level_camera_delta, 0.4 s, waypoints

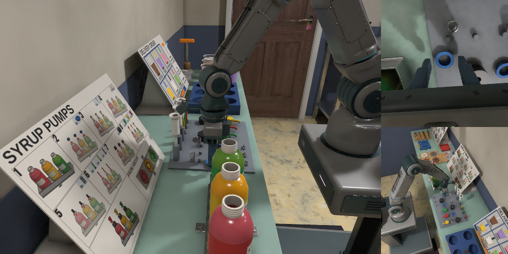R 60 427 660, 0 100 0, 10 0 100, 46. Camera 1265, 0 45 89, 100 0 0

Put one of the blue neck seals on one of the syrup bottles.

R500512500500500500492
